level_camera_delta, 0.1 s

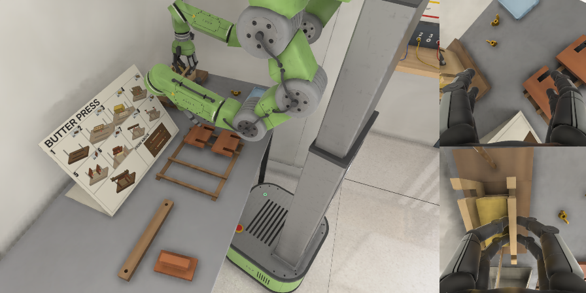R -145 714 1101, 0 100 -1, 94 -1 -35, 6, tips 18 -11 145, 18 11 146, -18 11 146, -18 -10 147. L -91 713 865, 34 80 49, 44 32 -84, 126, tips 18 73 147, 18 -73 147, -18 -72 147, -18 73 147. Base. Camera 819, 0 74 68, 100 0 0

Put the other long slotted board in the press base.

R501501499500500500501t500500500i500501500m500501500r500499500 L500500500t500501500i500499500m500500500r500500500
